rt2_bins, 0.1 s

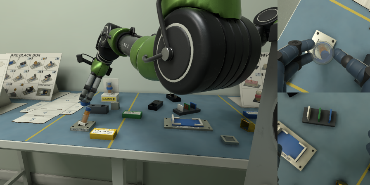R 405 4 165, 50 30 -81, 63 -77 10, 126, tips 0 -75 146, 12 74 147, -12 74 147. L 313 476 120, -17 45 -87, 94 35 0, 26, tips 0 21 145, 12 -22 147, -12 -23 146. Camera -231 228 279, 96 10 -25, 10 -100 0

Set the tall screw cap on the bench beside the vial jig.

0 128 128 128 128 128 128 0 128 128 128 128 128 128 128 128 128 128 128 126 128 128 128 231 128 128 128 128 128 128 128 128 128
